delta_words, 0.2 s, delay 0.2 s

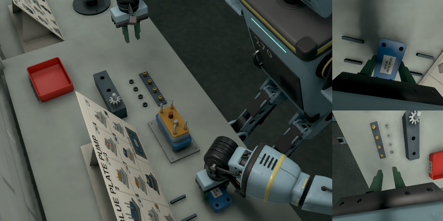R -125 788 931, 0 100 0, -89 0 -45, 28. L 130 963 444, 0 100 0, -89 0 -45, 58. Base. Camera 992, -1 79 61, 100 1 0

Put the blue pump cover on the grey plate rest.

R right 0 L open 22
